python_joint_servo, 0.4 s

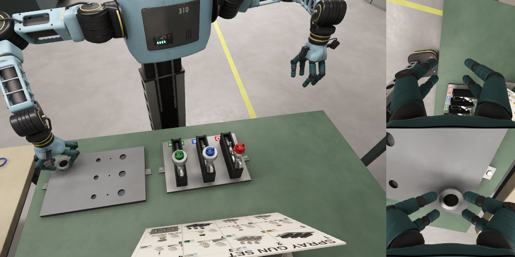R joints 91 113 -120 116 -104 65 -86, 262 -493 20, 0 0 -100, 5 -100 0, 40, tips 19 -28 112, 19 28 112, -19 28 112, -19 -28 112. L joints 63 95 -56 121 -86 90 21, 380 399 216, 9 -1 -100, 99 -9 9, 49, tips 19 33 131, 19 -33 131, -19 -33 131, -19 33 131. Torso joints 769. Base. Camera 830 -237 715, -59 26 -77, 40 92 1
right.servo_j([1.595, 1.965, -2.094, 2.027, -1.814, 1.128, -1.507])
right.gripper.move(0.040)
right.move_thumb(0.019, -0.028, 0.112)
right.move_index(0.019, 0.028, 0.112)
right.move_middle(-0.019, 0.028, 0.112)
right.move_ring(-0.019, -0.028, 0.112)
left.servo_j([1.091, 1.662, -0.969, 2.104, -1.499, 1.570, 0.366])
left.gripper.move(0.049)
left.move_thumb(0.019, 0.033, 0.131)
left.move_index(0.019, -0.033, 0.131)
left.move_middle(-0.019, -0.033, 0.131)
left.move_ring(-0.019, 0.033, 0.131)
torso.move(0.769)
base.move(0.000, 0.000, 0.000)

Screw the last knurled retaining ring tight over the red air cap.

right.servo_j([1.575, 1.917, -2.151, 1.985, -1.826, 1.047, -1.489])
left.move_index(0.019, -0.034, 0.131)
